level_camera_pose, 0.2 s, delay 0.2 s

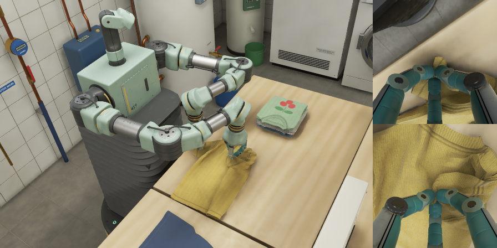R 85 1061 1023, -7 99 7, 58 10 -81, 3, tips 0 -9 148, 8 5 148, -8 6 148. L -52 1083 1106, 0 100 0, 62 0 78, 3, tips 0 9 147, 7 -5 148, -9 -6 147. Base. Camera 1900, -6 65 75, 100 9 0
R521765506493599507558510419003t500500500i500500500m500500500 L487771527500600500562500578003t500500500i500500500m500500500 B500500500

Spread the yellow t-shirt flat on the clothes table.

R524757504496600504558506418004t500516491i481489488m518489488 L487771527500600500563500578000t500490495i486509491m512507492
